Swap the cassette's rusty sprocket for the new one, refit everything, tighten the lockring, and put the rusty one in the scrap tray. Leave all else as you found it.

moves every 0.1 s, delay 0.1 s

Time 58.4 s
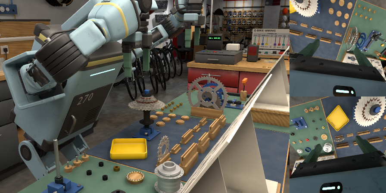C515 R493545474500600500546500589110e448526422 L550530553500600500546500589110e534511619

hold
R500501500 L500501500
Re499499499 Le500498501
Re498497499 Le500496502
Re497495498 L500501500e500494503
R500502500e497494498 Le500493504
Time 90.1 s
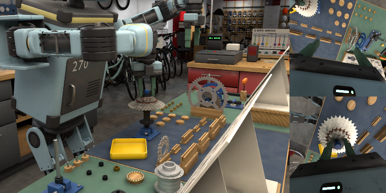C515 R501575519500600500597500525038e467519449 L550530553500600500546500589110e530491625

R500500500500470499500
R500500500500467500500
R500500500500466500500
R500500500500467499500
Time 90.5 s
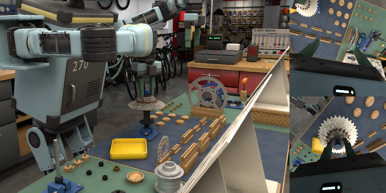C515 R501575519500600500576500565038e467520449 L550530553500600500546500589110e530491625

R500500500500467499500
R500500500500467500500
R501500500500466500500
R501500500500467500500
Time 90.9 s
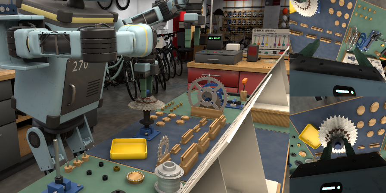C515 R501575519500600500534500594038e467520449 L550530553500600500546500589110e530491625

R500500500500467500500
R500500499500467499500
R500500499500467499500
R500500500500467500500
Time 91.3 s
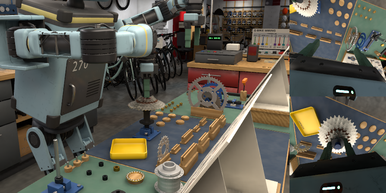C515 R501575519501600501490499600038e466521449 L550530553500600500546500589110e530491625

R500500500500466500500
R500500500500474500500
R500500500500488500500
hold
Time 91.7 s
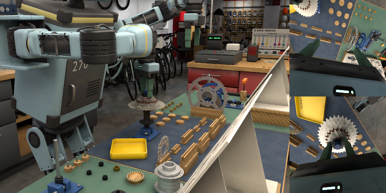C515 R501575519501600501445499584038e466521449 L550530553500600500546500589110e530491625

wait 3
R500499500
R500499501
R500498501
R500500500
hold
hold
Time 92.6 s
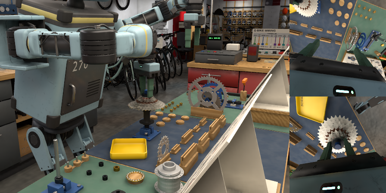C515 R501575519501600501444500583038e466521449 L550530552500600500546500589110e530491625

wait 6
R500500501
hold
hold
hold
hold
hold
R500500500
hold
hold
R500500500500500500520
hold
hold
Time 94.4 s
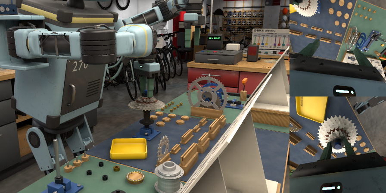C515 R501575519501600501444500583039e466521449 L550530553500600500546500589110e530491625

hold
hold
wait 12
R500500500500507500500
R500500500500519500500
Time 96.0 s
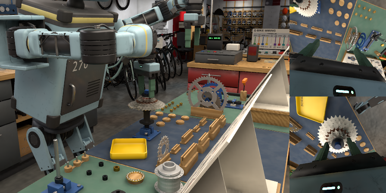C515 R501575519501600501446500584058e466521449 L550530553500600500546500589110e530491625

R500500500500527500500
R500500501500530500500
R501500501500530500500
R501500500501530500500
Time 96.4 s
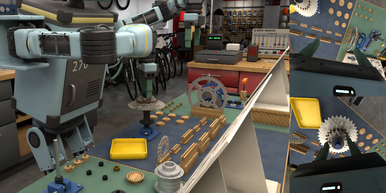C515 R501575519501600501478500598058e466521449 L550530553500600500546500589110e530491625

R500500500501530500500
R500500500500530500500
R500500500500530501500
R500500500500530501500
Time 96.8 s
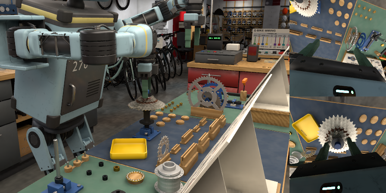C515 R501575519501600501524499597058e466521449 L550530552500600500546500589110e530491625

R500500500500530500500
R500500500500530500500
R500500500500530500500
R500500500500530500500
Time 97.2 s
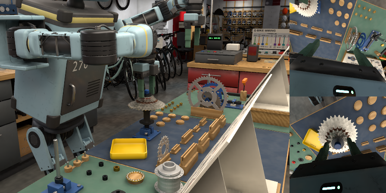C515 R501575519501600500565499576058e467521449 L550530553500600500546500589110e530491625

R500500500500530500500
R500500500500530500500
R500500500500530500500
R500500500501530500500
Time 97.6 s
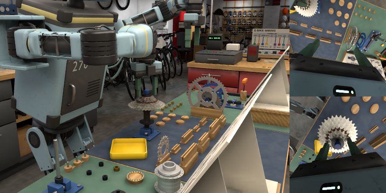C515 R501575519501600500594499533058e467522449 L550530553500600500546500589110e530491625

R500500500501530500500
R500500499500530500500
R500500499500530500500
R500500500500531500500
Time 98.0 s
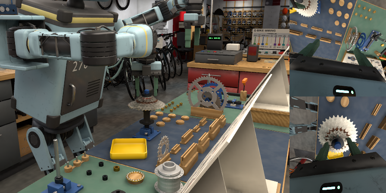C515 R501575519501600500600499493058e467522449 L550530553500600500546500589110e530491625

R500500500500531500500
R500500501500530500500
R500500500500529500500
R500500500500530500500
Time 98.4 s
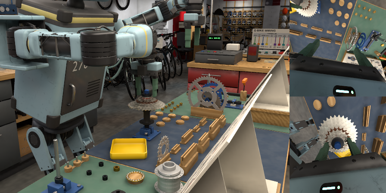C515 R501575519501600500583499444058e467522449 L550530553500600500546500589110e530491625

R500500500500530500500
R500500500500523500500
R500500499500511500500
hold
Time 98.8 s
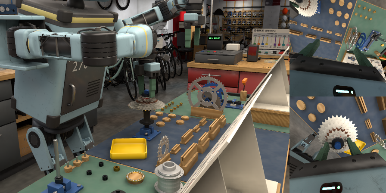C515 R501575519501600500558499418058e467522449 L550530553500600500546500589110e530491625

R500500500
hold
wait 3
R500500500500500500496
hold
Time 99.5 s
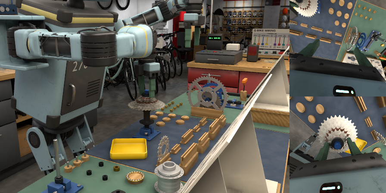C515 R501575519501600500556499417058e467522449 L550530553500600500546500589110e530491625

R500500500500500500496
R500500500500500500496
R500500500500500500496
R500500500500500500496
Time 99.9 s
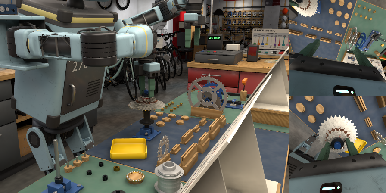C515 R501575519501600500556499417047e467522449 L550530553500600500546500589110e530491625

R500500500500500500496
R500500500500500500496
R500500500500500500496
R500500500500500500496
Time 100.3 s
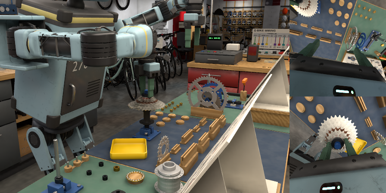C515 R501575519501600500556499417039e467522449 L550530553500600500546500589110e530491625

R500500500500500500496
hold
R501500500500500500496
hold
hold
R500500500
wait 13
R500500500500491500500
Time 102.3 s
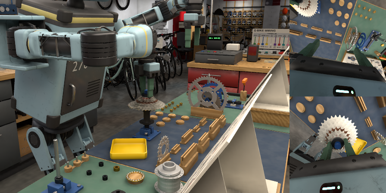C515 R501575519501600500556499417038e467522449 L550530553500600500546500589110e530491625

R500500500500475500500
R500500500500465500500
R500500500500462500505
R500500500500461500500
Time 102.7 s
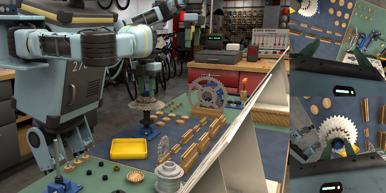C515 R501575519501600500583499445038e467523449 L550530553500600500546500589110e530491625

R500500500500461500500
R500500500500461500500
R500500500500461500500
R500500500499461500500
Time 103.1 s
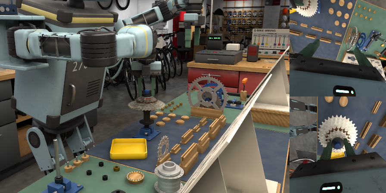C515 R501575519501600501600499502037e467523449 L550530553500600500546500589110e530491625

R500500500499461499500
R500500500500461499500
R500500500500461500500
R500500500500461500500
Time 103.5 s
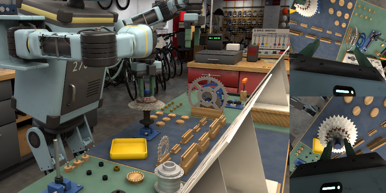C515 R501575519501600500577499564038e467523449 L550530553500600500546500589110e530491625

R500500500500462500500
R500500500500461500500
R500500500500461500500
R500500500500461499500
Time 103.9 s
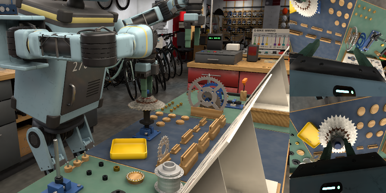C515 R501575519501600501535499594038e467523449 L550530553500600500546500589110e530491625

R500500500500461499500
R500500500500461500500
R500500500500461500500
R500500500500461500500
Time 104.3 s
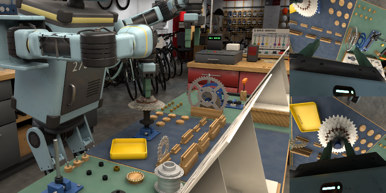C515 R501575519501600501469499595038e466523449 L550530553500600500546500589110e530491625

R500500500500470500500
R500500500500486500500
hold
hold
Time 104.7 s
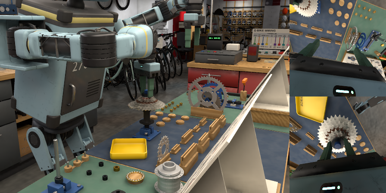C515 R501575519500600501444499583038e466523449 L550530553500600500546500589110e530491625

hold
hold
R500499500
hold
R500500500
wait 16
R500500500500500500520
hold
hold
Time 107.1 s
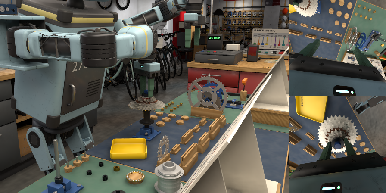C515 R501575519500600501444499583055e466523449 L550530553500600500546500589110e530491625

hold
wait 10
R500500500500503500500
R500500500500514500500
R500500500500525500500
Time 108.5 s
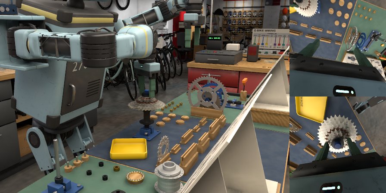C515 R501575519500600501448499586058e466523449 L550530553500600500546500589110e530491625

R500500500500530500500
R500500500500530500500
R500500500500530500500
R500500500501530500500
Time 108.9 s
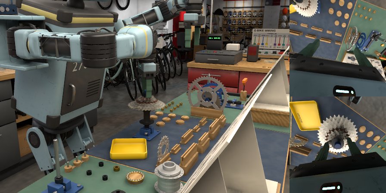C515 R501575519501600501485499599058e466523449 L550530553500600500546500589110e530491625

R500500500501530500500
R500500500500530500500
R500500500500530500500
R500500500500530501500
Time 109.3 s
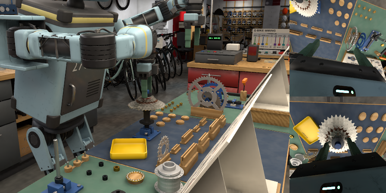C515 R501575519501600501531498595058e466524449 L550530552500600500546500589110e530491625

R500500500500530501500
R500500500500530500500
R500500500500530500500
R500500500500530500500
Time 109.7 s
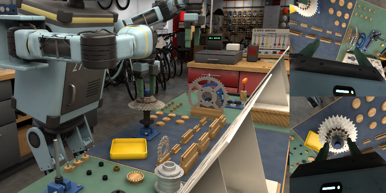C515 R501575519501600501574499567058e467524449 L550530553500600500546500589110e530491625

R500500500500530500500
R500500500501530500500
R500500500501530500500
R500500500500530500500
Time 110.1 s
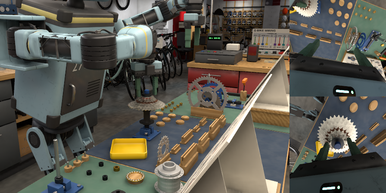C515 R501575519501600501597499526058e466525449 L550530553500600500546500589110e530491625

R500500500500530500500
R500500500500530500500
R500500500500530500500
R500500500500530500500
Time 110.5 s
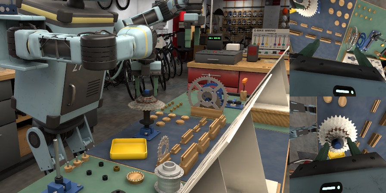C515 R501575519501600500598499480058e467525449 L550530553500600500546500589110e530491625

R500500500500530500500
R500500500500530500500
R500500500500530500500
R500500500500530500500
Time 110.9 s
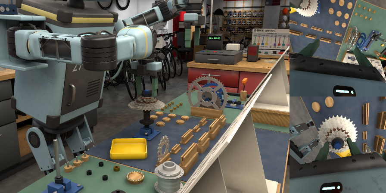C515 R501575519501600500582499443058e467525449 L550530553500600500546500589110e530491625

R500500500500527500500
R500500500501516500500
hold
hold
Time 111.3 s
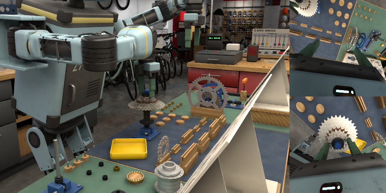C515 R501575519501600500556499417058e467526449 L550530553500600500546500589110e530491625

hold
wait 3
R500500500500500500496
hold
R500500500500500500496
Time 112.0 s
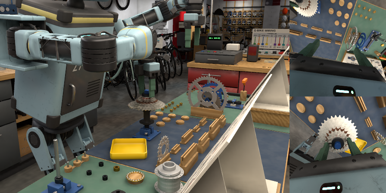C515 R501575519501600500556499417053e467526449 L550530553500600500546500589110e530491625

hold
R500500500500500500496
hold
R500500500500500500496
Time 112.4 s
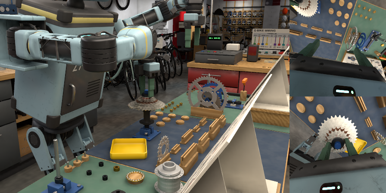C515 R501575519501600500556499417045e467526449 L550530553500600500546500589110e530491625

hold
R500500500500500500496
hold
R500500500500500500496
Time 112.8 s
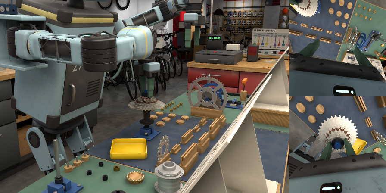C515 R501575519501600500556499417038e467526449 L550530553500600500546500589110e530491625

hold
R500500500500500500496
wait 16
R500500500500496500500
R500500500499482500500
R500500500499468500500
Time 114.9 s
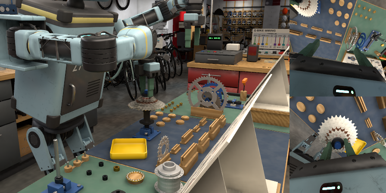C515 R501575519501600500565499424038e467526449 L550530553500600500546500589110e530491625

R500500500500462500500
R501500500500461500500
R501500500500461500500
R501500500500461499500
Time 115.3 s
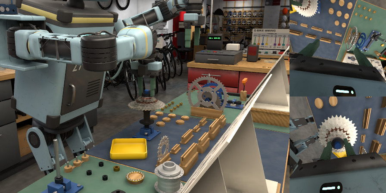C515 R501575519501600500596499474038e467525449 L549530553500600500546500589110e530491625

R500500500500461499500
R500500500500461500500
R500500500499461499500
R500500500499461499500
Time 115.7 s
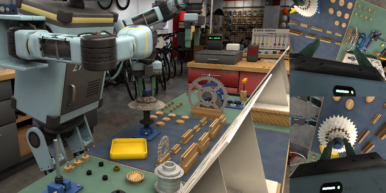C515 R501575519501600501597499525038e466525449 L550530553500600500546500589110e530491625

R500500500500461500500
R500500500500509500500
hold
hold
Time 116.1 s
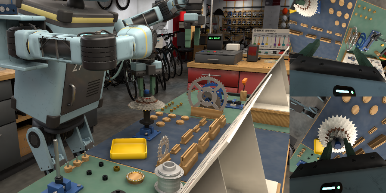C515 R501575519501600500592499539038e467525449 L550530553500600500546500589110e530491625

hold
hold
R500500500500500500490
R500499500
R501498500
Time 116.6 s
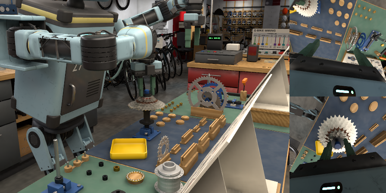C515 R501575519501600500592499539037e467525449 L550530553500600500546500589110e530491625

R501497500
R501496500
R500500500
hold
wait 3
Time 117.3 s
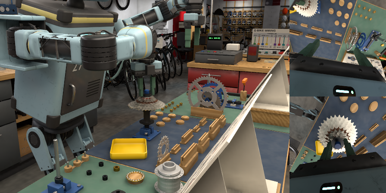C515 R501575519501600500592499539037e467525449 L550530553500600500546500589110e530491625

hold
R501500500
R501500499500500500514
R501500499500500500509
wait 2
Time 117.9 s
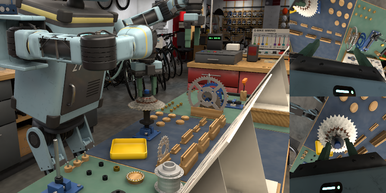C515 R501575518501600500592499539046e466525449 L550530553500600500546500589110e530491625

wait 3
R500498500
R501495500500500501500
R501494500
R500495500500503501497
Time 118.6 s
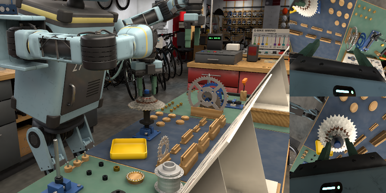C515 R501574518501600500592499539046e467524449 L550530553500600500546500589110e530491625

R500498500500522500500
R500500500500542500495
R500500500500551500500
R500499501500552500500
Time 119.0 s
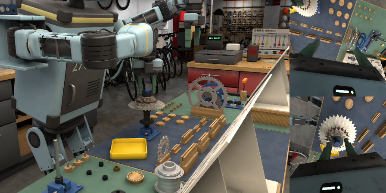C515 R501573518500600500600500507040e467524449 L550530553500600500546500589110e530491625

R500500501500552500500
R500501501500552500495
R500500500500553500500
R500500500500553500500
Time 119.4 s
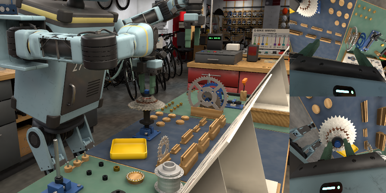C515 R501573519500600500568500426035e467524450 L550530553500600500546500589110e530491625

R500500500500552500500
R500500500500552500495
R500500500500552500500
R500500500500552500500
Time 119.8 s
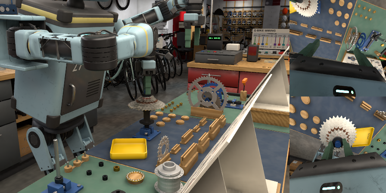C515 R501573519500600500504500400030e467525450 L550530553500600500546500589110e530491625

R500500500500553500500
R500500499500549500500
R500500500500530500500
R500500500500510501503
